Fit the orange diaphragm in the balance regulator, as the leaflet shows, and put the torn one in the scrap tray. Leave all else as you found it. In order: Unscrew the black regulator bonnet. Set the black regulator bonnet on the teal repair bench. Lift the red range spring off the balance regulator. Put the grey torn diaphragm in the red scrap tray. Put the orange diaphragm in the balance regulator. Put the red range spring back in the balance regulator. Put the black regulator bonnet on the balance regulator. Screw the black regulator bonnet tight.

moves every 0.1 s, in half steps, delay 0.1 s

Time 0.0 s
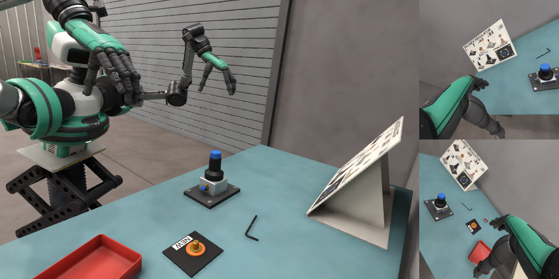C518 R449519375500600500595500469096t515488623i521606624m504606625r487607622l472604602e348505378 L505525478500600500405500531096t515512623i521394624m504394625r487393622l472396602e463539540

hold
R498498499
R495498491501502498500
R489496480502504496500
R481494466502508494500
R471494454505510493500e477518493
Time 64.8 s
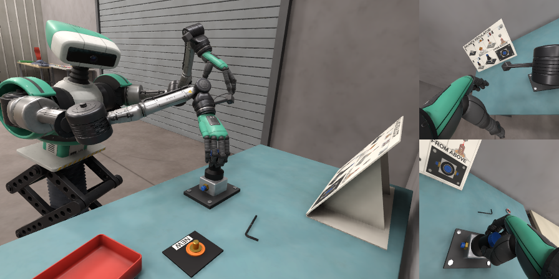C518 R508571422500600500550500413027t516529623i522570625m504572625r487565622l472567609e422544406 L505525478500600500405500531096t515512623i521394624m504394625r487393622l472396602e463539540

R499498502500462500500t502528489i498481495m501488497
R500498500502462501500t501520493i498485496m501490497
R500500500502464501500t500518495i498487497m501491498
R500500500500464500500t500517495i499488497m501492498
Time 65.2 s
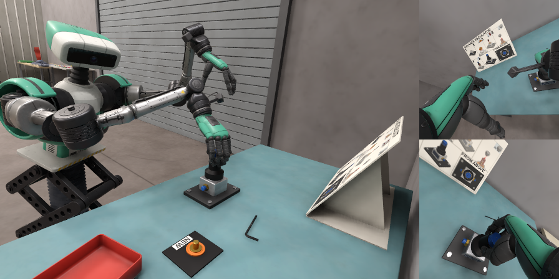C518 R508571423500600500572500430027t516528623i522569625m504572625r487565622l472567609e419545399 L505525478500600500405500531096t515512623i521394624m504394625r487393622l472396602e463539540

R500500500500464500500t500516495i499489497
R500500500500464500500m501493498
R498500499501464498500i499490498
R498500499501462498500t501524492i499487496m501492497e480502475
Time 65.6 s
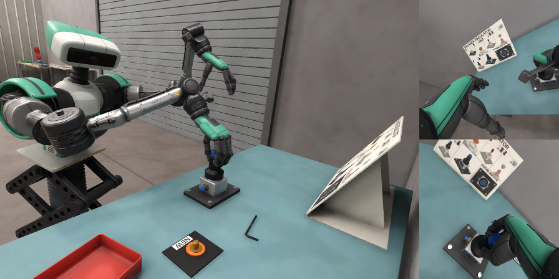C518 R508571423500600499588500452028t516527624i521569625m504571625r487565622l472567609e415547394 L505525478500600500405500531096t515512623i521394624m504394625r487393622l472396602e463539540

R500500500500462500500t502529490i499484496m501490497
R500500500500464500500t503532487i499482494
R500500500502464501500t503534486i499481494m500489496
R501500498502464501500t503533486i499482494
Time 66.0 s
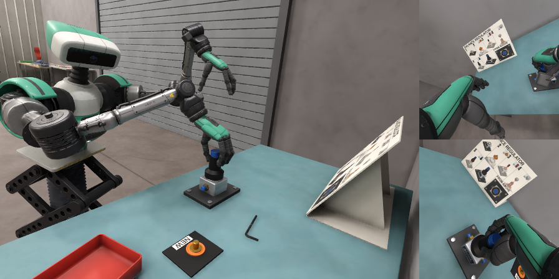C518 R507571423500600500598500479027t516527624i521568625m504571625r487565622l472567609e412548390 L505525478500600500405500531096t515512623i521394624m504394625r487393622l472396602e463539540

R503500499500464500500t502531488
R503500499500464500500t501528489i500484495m502491497
R503498499500464500500t500525491i500486496
R503498499501462498500t499523493i500488497m502493498
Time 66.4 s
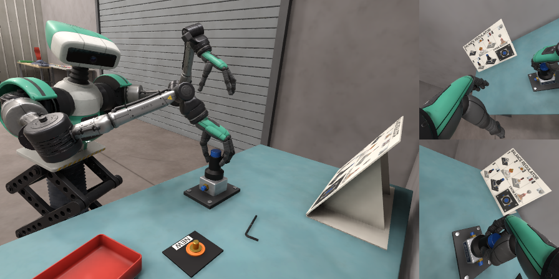C518 R507571422500600500600500506027t517527624i521568625m503570625r487565622l472567609e410549388 L505525478500600500405500531096t515512623i521394624m504394625r487393622l472396602e463539540

R503500499501462498500t499521493i499489497m501494498
R503500499500464500500t498519494i499490497
R503500499500464500500t498519495i499491498m500495499
R503500499502464501500t499522493i499490497m500494498
